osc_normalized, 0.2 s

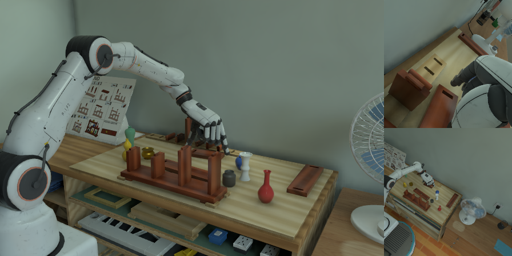R 753 -94 43, 1 -2 -100, 14 -99 2, 99, tips 21 -16 175, 21 147 177, 8 62 105, -14 57 94, -30 55 85. Base. Camera -319 -694 475, 82 51 -28, 53 -85 0

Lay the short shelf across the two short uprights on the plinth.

[0.001, -0.004, -0.026, 0.000, 0.000, 0.000, -0.45, 0.000, 0.000, 0.000, 0.000, 0.000, 0.000, 0.000, 0.000, 0.000, 0.000, 0.000, 0.000, 0.000, 0.000, 0.000, 0.000, 0.000, 0.000]
